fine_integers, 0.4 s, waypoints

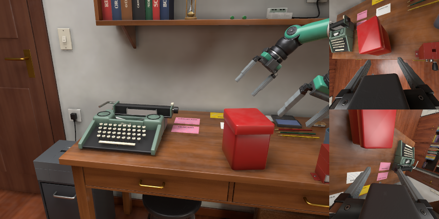R 281 -203 245, 59 24 -77, 71 31 64, 80. L 118 30 227, 45 -32 -83, -88 -32 -36, 80. Base. Camera 205 765 497, 38 -85 -36, -92 -40 -1
28129,-20281,24494,14602,22028,7789,7955,11831,3035,22654,-23673,18187,-9116,7965,0,0,0

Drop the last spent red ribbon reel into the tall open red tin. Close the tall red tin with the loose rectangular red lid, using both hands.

done
